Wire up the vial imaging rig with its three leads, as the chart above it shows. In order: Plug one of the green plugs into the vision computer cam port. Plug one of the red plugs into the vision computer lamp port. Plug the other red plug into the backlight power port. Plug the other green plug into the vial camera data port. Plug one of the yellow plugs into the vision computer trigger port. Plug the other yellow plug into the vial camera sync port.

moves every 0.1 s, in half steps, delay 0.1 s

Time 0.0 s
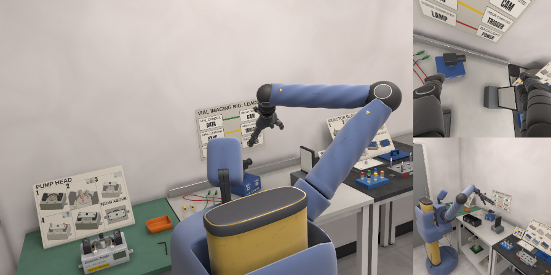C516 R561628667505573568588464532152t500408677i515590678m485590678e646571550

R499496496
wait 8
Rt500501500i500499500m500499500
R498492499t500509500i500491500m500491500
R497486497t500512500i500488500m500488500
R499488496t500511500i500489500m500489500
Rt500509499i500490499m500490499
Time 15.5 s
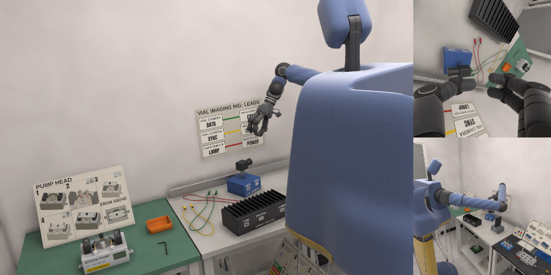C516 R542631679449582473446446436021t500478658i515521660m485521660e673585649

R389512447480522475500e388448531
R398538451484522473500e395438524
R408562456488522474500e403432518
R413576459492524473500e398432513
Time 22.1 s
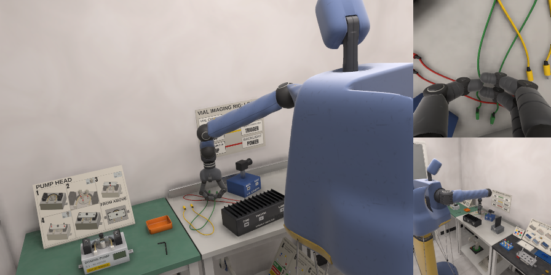C516 R486701658500600500401500514000t500490659i515505660m485505660e587576647

R507436488498516501500e507448504
R510438485498518499500e506446505
R508432485500518500500e504444501
R510438483500518500500e504444499
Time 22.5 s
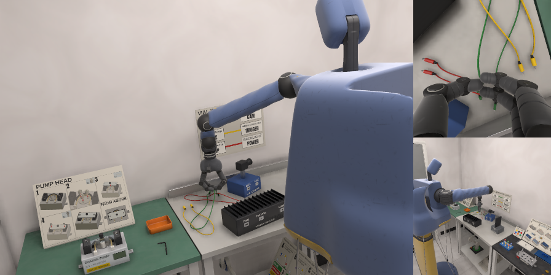C516 R489686655499600500404499528000t500490659i515505660m485505660e590564648

R506446486500516500500e501452498
R507464488499512498500e504478499
R503474495
hold
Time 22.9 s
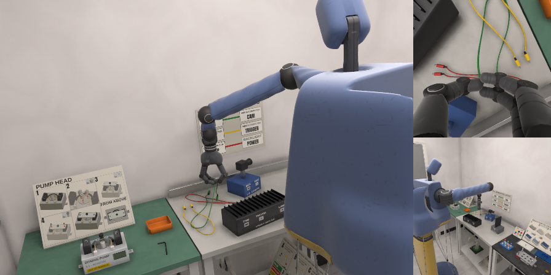C516 R490680654499600500406499535000t500490659i515505660m485505660e592556648

hold
hold
hold
hold
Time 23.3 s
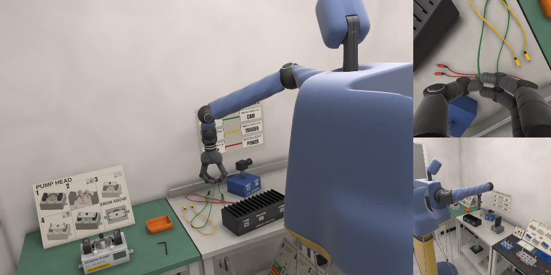C516 R490680654500600500406500535000t500490659i515505660m485505660e592556648

hold
hold
hold
hold
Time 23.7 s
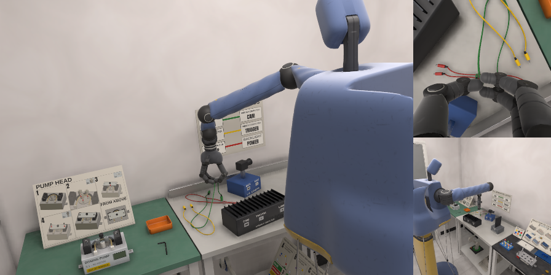C516 R490680654500600500406500535000t500490659i515505660m485505660e592556648

hold
hold
hold
hold
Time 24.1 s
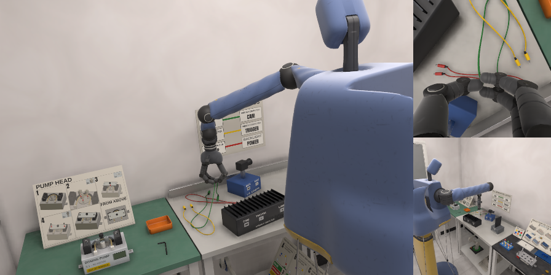C516 R490680654500600500406500535000t500490659i515505660m485505660e592556648

hold
hold
hold
hold
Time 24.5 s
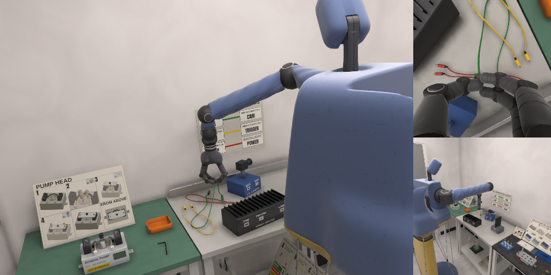C516 R490680654500600500406500535000t500490659i515505660m485505660e592556648

hold
hold
hold
hold
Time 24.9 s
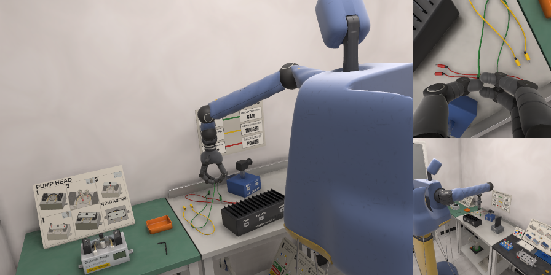C516 R490680654500600500406500535000t500490659i515505660m485505660e592556648

hold
hold
hold
hold
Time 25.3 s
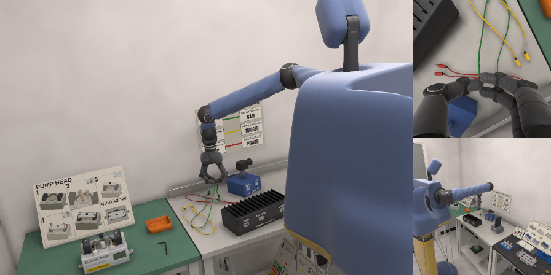C516 R490680654500600500406500535000t500490659i515505660m485505660e592556648

hold
hold
hold
hold
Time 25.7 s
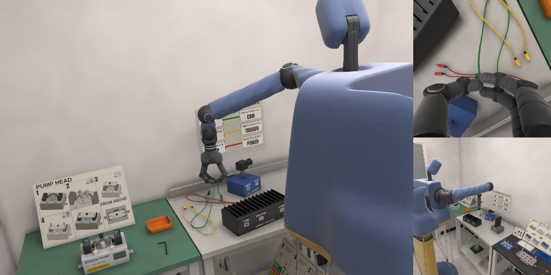C516 R490680654500600500406500535000t500490659i515505660m485505660e592556648

hold
hold
hold
hold
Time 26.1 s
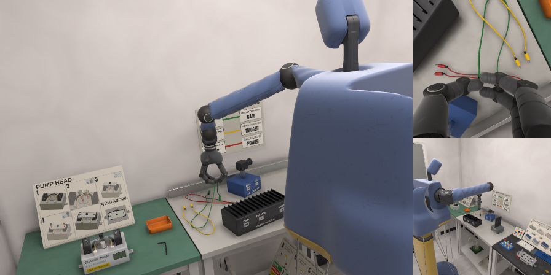C516 R490680654500600500406500535000t500490659i515505660m485505660e592556648

hold
hold
hold
hold
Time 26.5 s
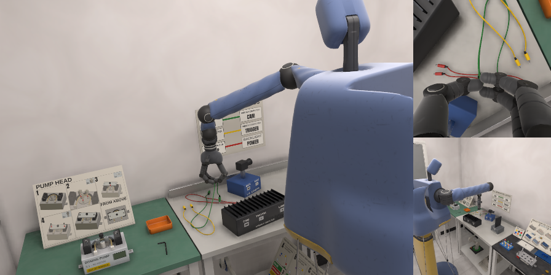C516 R490680654500600500406500535000t500490659i515505660m485505660e592556648

hold
hold
hold
hold
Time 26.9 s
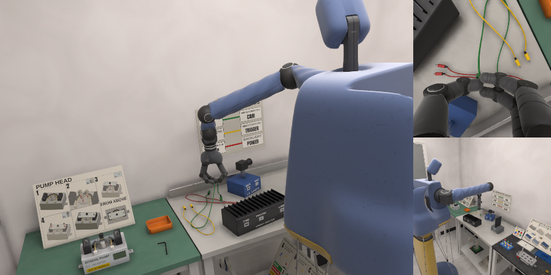C516 R490680654500600500406500535000t500490659i515505660m485505660e592556648

hold
hold
hold
hold
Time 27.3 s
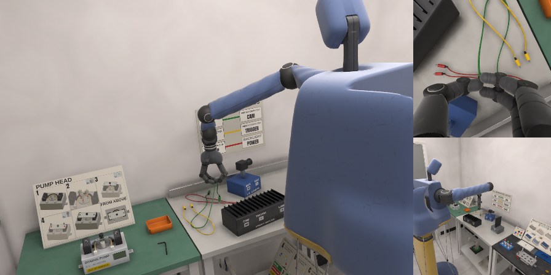C516 R490680654500600500406500535000t500490659i515505660m485505660e592556648

hold
hold
hold
hold
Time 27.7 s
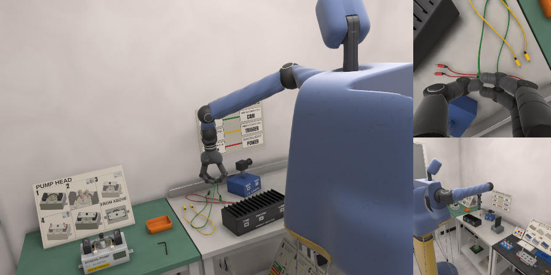C516 R490680654500600500406500535000t500490659i515505660m485505660e592556648

hold
hold
hold
hold
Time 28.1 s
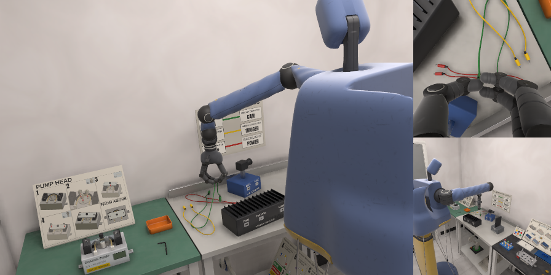C516 R490680654500600500406500535000t500490659i515505660m485505660e592556648

hold
hold
hold
hold
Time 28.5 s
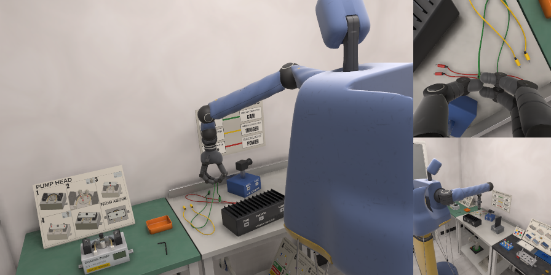C516 R490680654500600500406500535000t500490659i515505660m485505660e592556648

hold
hold
hold
hold
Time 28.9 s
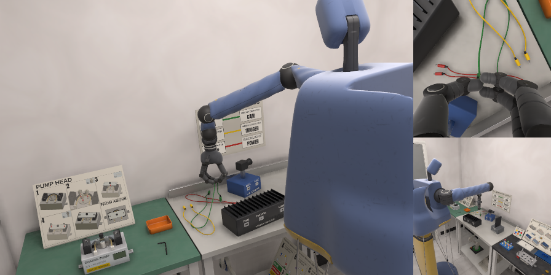C516 R490680654500600500406500535000t500490659i515505660m485505660e592556648

hold
hold
hold
hold
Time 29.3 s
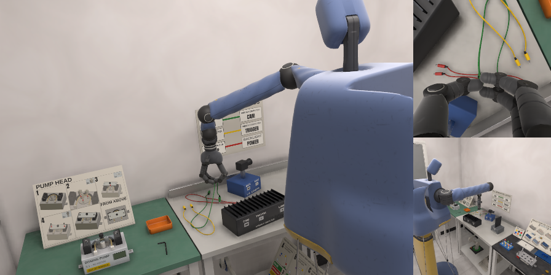C516 R490680654500600500406500535000t500490659i515505660m485505660e592556648

hold
hold
hold
hold
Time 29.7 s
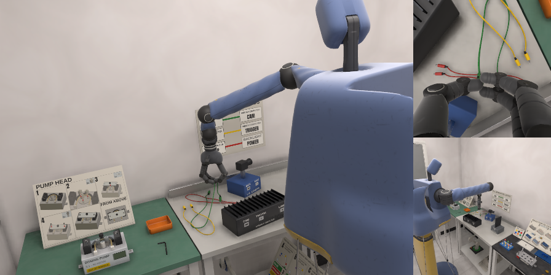C516 R490680654500600500406500535000t500490659i515505660m485505660e592556648

hold
hold
hold
hold
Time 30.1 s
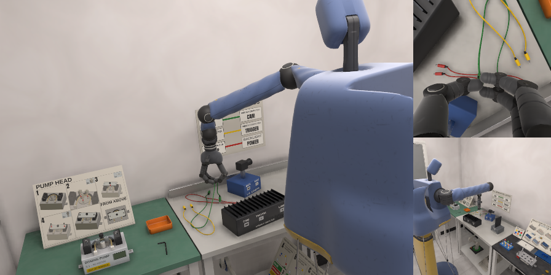C516 R490680654500600500406500535000t500490659i515505660m485505660e592556648

hold
R506502486500514500500
R512508476500528500500
R516514468500536500500
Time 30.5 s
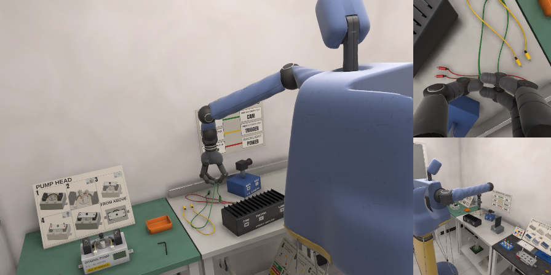C516 R491681652500600500410500544000t500490659i515505660m485505660e593558648

R514516461500536500500
R495520456500524500500
R478522454499512498500e471522492
R468526453e459520489
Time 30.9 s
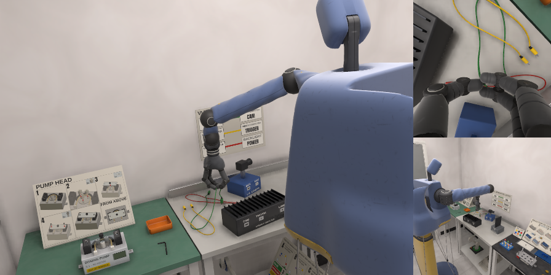C516 R490686642500600500420500560000t500490659i515505660m485505660e592563648

R466528454500500500500e461522488
R469532457
R473540458
R477542463
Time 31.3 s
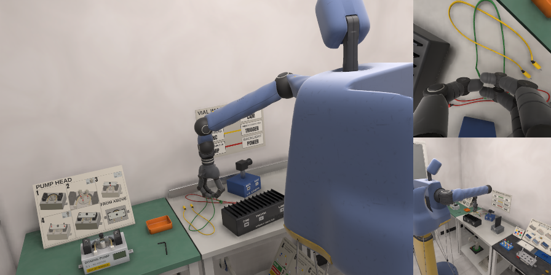C516 R484693635500600500420500560000t500490659i515505660m485505660e584568646

R478546467
R479548471
R481548470e469538486
R485538477e476528488
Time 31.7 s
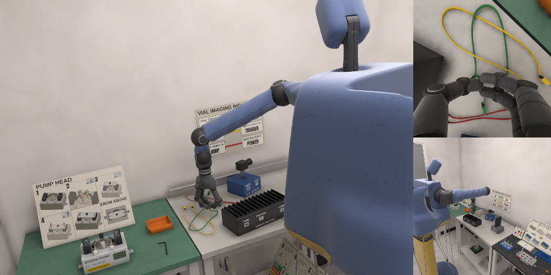C516 R479705628501600500420501560000t500490659i515505660m485505660e578576643

R489526484m500493496e485524492
R495514489t500504496i500499498m500499497e494514495
Rt500494499i500509500m500509500
Rt500487500i500516500m500516500
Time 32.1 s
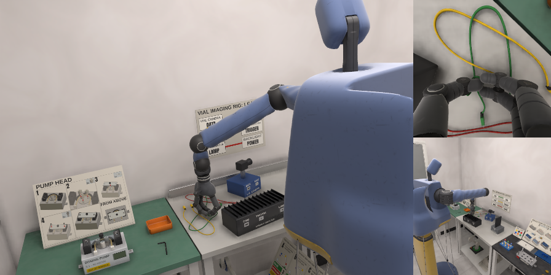C516 R478708627500600500420500560000t500488657i515509659m485509659e576578642

Rt500485502i500517502m500517502
Rt500490501i500511501
Rm500505500
hold
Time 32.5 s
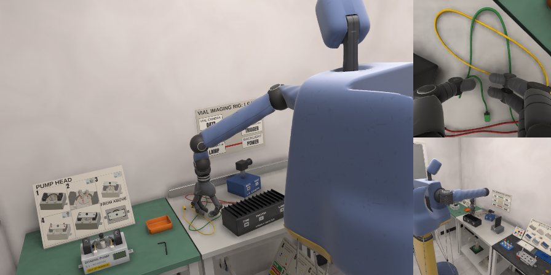C516 R478708627500600500420500560024t500476659i515522660m485523660e576578642

hold
hold
R499494498
R502482501
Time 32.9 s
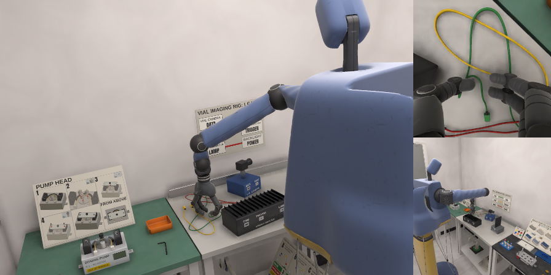C516 R478707627500600500420500560025t500476658i515523660m485523660e576578642

R503470503
R504466505
R505472503
R502484501
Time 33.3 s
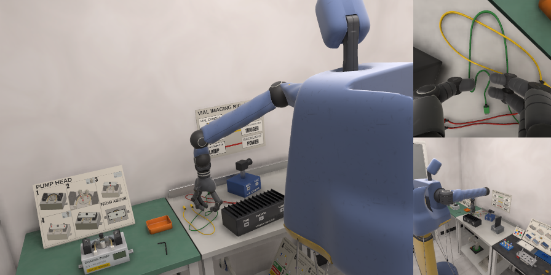C516 R479701628500600500420500560025t500476659i515523660m485523660e578574643

hold
R499498498
hold
hold
hold
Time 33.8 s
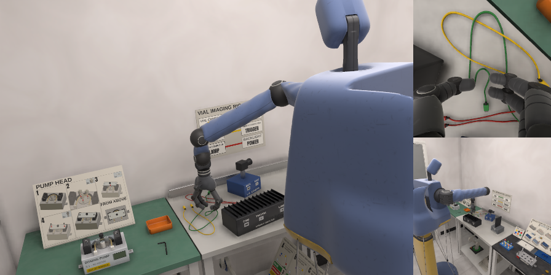C516 R479701628500600500420500560025t500476659i515523660m485523660e578574643

R501496498
hold
hold
hold
R506502519497496497500t500506500i500495500m500495500
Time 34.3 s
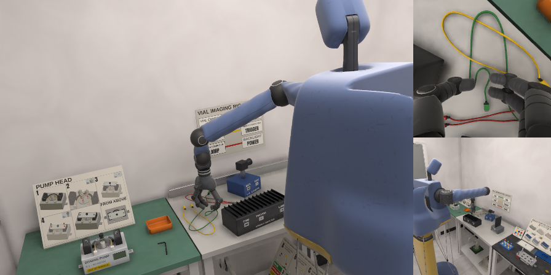C516 R479701628500600500420500560025t500476659i515523660m485523660e578574643

R515508544495494491500
R524514568492490488500i500495500e488504493
R524516576492488488500t500500499i500499500m500499500e476500490
R523516572492488488500t500502499i500497499m500498499
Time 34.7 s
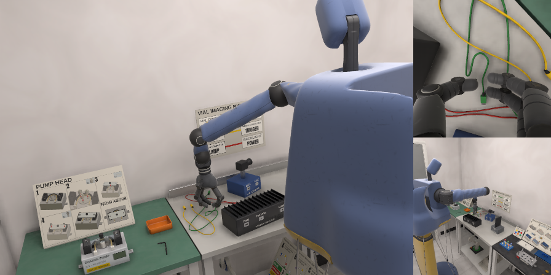C516 R484705643509599494416511553015t500481658i515518660m485518660e576574642

R519514559495490489500t500499500i500499500m500499500
R514516535498494492500t500503499i500496499m500496499
R507520517t500501500i500499500m500499500
R503524503t500504499i500497499m500497499
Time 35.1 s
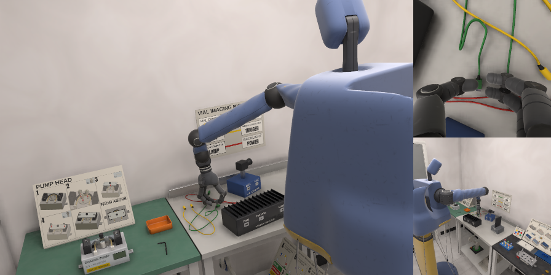C516 R487708650513599492414516549011t500482657i515515659m485516659e573576640

R501522498t500499501i500502501m500501501
R499512496
Ri500502501
Rt500497502
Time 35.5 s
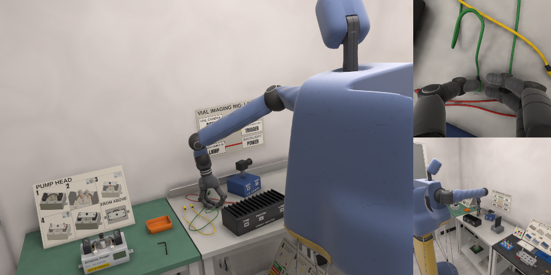C516 R487711651514599492414516549011t500483657i515517660m485516660e572578640

hold
Rt500497503
hold
hold
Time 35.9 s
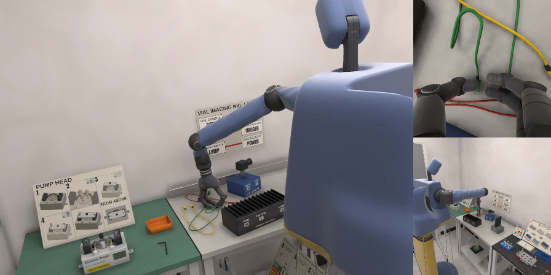C516 R487711651514599492414516549012t500482657i515517660m485516660e572578640

Rt500497503
R503500495
R508502491t500497504
R513502486
R516502485
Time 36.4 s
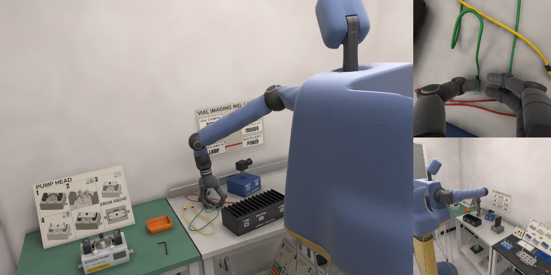C516 R488711650514599492414516549011t500483658i515517660m485516660e573578640

R514504485501500502500
R509506489505496511500
R506508492510494520500t500496504
R505506494513494523500t500499501
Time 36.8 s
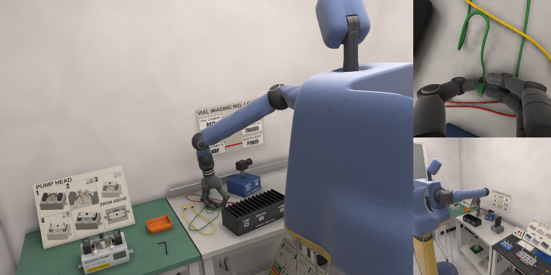C516 R490713648507600496412508548014t500480661i515516660m485517660e582578644

R502500493513492523500t500501498e563494523
R500502492511492524500
R500502494509494522500t500501499
R501502496506496513500t500501500
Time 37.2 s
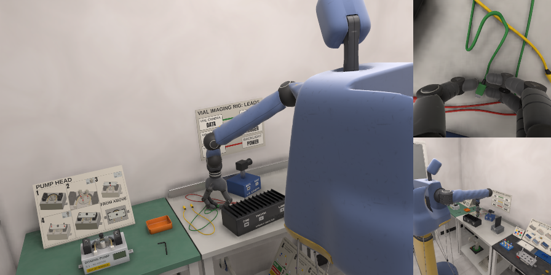C516 R490713648492600504410492543013t500481658i515517660m485517660e594577649

hold
R497500497501500502500
Rt500503501i500495500m500495500
hold
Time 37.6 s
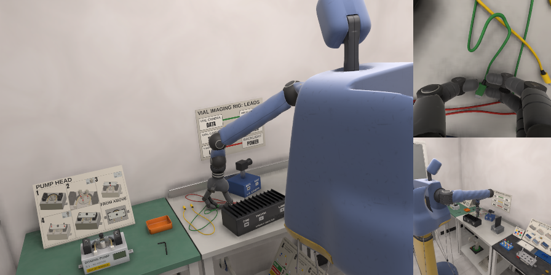C516 R490713648489599505410487542011t500483657i515516660m485516660e596577649

Rt500498501i500495500m500499500
Ri500494499m500501499
R501502498i500494499
Ri500494499
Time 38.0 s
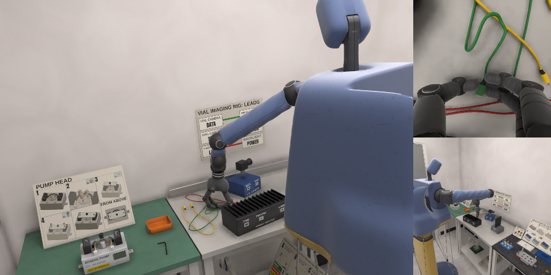C516 R490713648488599505410487542009t500482657i515512661m485516661e596577649

Ri500494500
hold
Rt500502500i500498499m500497499
Rt500508497i500494496m500493497
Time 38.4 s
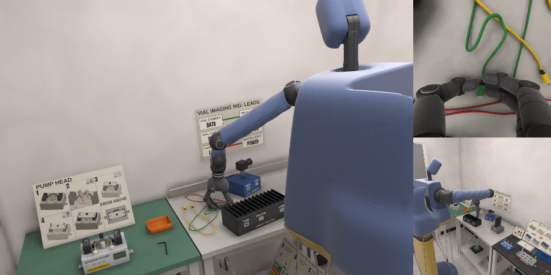C516 R490713648488599505410487542008t500482657i515508661m485517660e596577649

Rt500513495i500491494m500489495
Rt500512494i500490494m500489495
R499492498
R499474498t500508497i500492496m500491496
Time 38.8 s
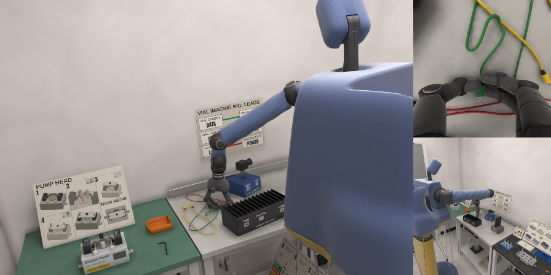C516 R490713647488599505410487542002t500486656i515506659m485515660e596577649

R499458498t500506498i500494497m500492497
R499452498t500507498i500493497m500491496
R499460498i500493496m500490495
R499478498
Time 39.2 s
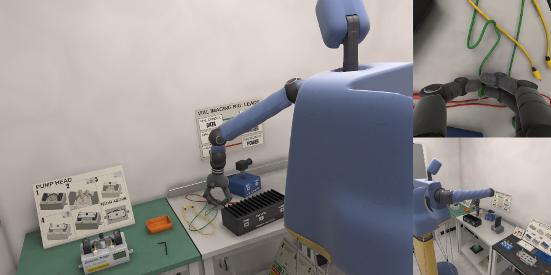C516 R490705648488599506410487542000t500487657i515505660m485515661e598573650

Rt500507497
hold
Ri500493496m500490495
hold
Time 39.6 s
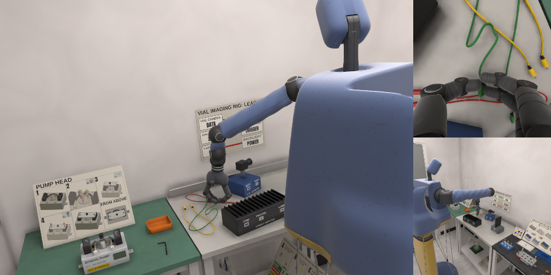C516 R490704648488599505410487542000t500488657i515505660m485515661e598573650

hold
hold
R487490483501502502500e489498497
R469484465504506507500e480500495
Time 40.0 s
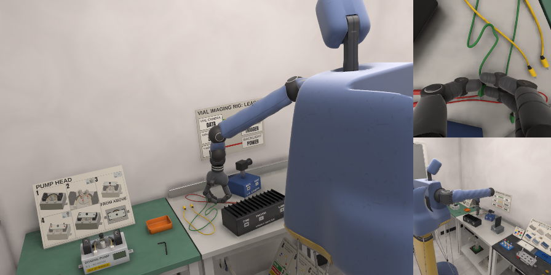C516 R489703647488599505411487543000t500488657i515505660m485515662e598572650

R448480444510508514500e475504493
R439480428516510520500e477514492
R433478411519512528500t500508496i500492495m500489494e477516492
R435488398520512534500e471528488
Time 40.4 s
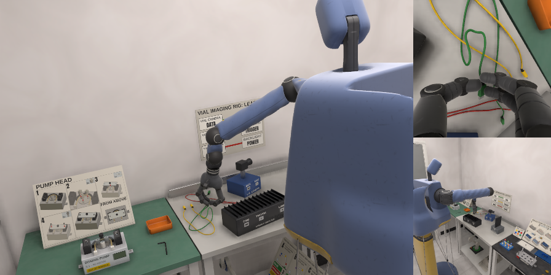C516 R475699630472594519418467548000t500488657i515505660m485515662e592573648

R451494387520508534500t500510495i500491494m500488493e474534491
R471496377520504534500i500490494m500487493e476538490
R499502373517498530500t500511494i500490493m500486492e488544493
R520502375516492527500e494542493
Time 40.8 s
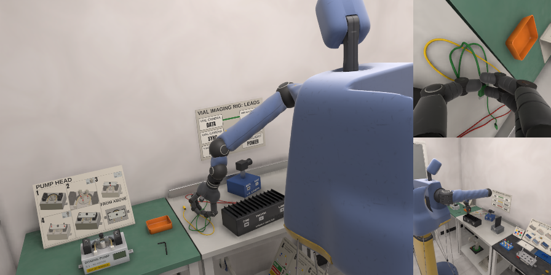C516 R469699609455584530428446544000t500488657i515504660m485515662e586580646

R539502378515486523500e506540500
R551502383514480519500e515534502
R563500388512472513500e527520507
R570500396511468509500e534502515
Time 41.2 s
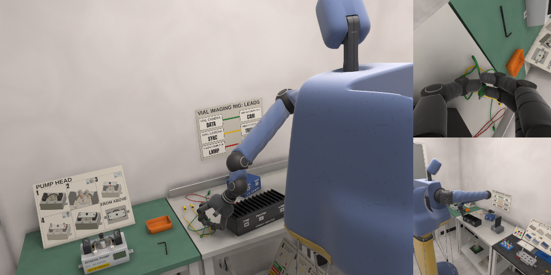C516 R479699584440574530432433528000t500488657i515504660m485515662e587586646

R577500413508462506500e551482518
R579500429507460502500e563476523
R580498445506456500500e578476525
R579498458504454499500e598482528
